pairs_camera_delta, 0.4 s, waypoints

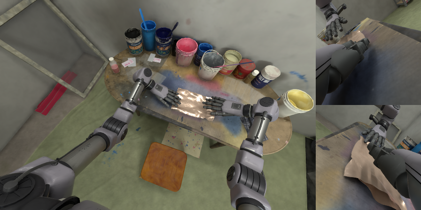R 340 53 727, -24 30 92, -87 -49 -7, 30, tips 55 104 74, 30 144 97, 5 154 102, -20 145 97, -44 122 85. L 39 -20 814, 26 50 82, -87 -25 43, 28, tips 55 -104 74, 30 -143 97, 5 -152 103, -20 -145 98, -45 -123 84. Base. Camera 1198, 0 -43 -91

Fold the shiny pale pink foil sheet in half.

R: position x=-22 y=+7 z=+8 rotation rx=+0.2 ry=-3.7 rz=-6.2 grip=-1 thumb thumb_x=+1 thumb_y=-1 thumb_z=+0 index index_x=+0 index_y=+0 index_z=+0 middle middle_x=+0 middle_y=+0 middle_z=+0 ring ring_x=+0 ring_y=+0 ring_z=+0 little little_x=+1 little_y=-1 little_z=+0 | L: position x=+5 y=+7 z=+6 rotation rx=+0.8 ry=-0.9 rz=+5.6 grip=-15 thumb thumb_x=+1 thumb_y=+1 thumb_z=+0 index index_x=+0 index_y=-1 index_z=+0 middle middle_x=-1 middle_y=+18 middle_z=+16 ring ring_x=+0 ring_y=+1 ring_z=+1 little little_x=+0 little_y=-1 little_z=+0 | base forward=+0 left=+0 turn_left=+0.0
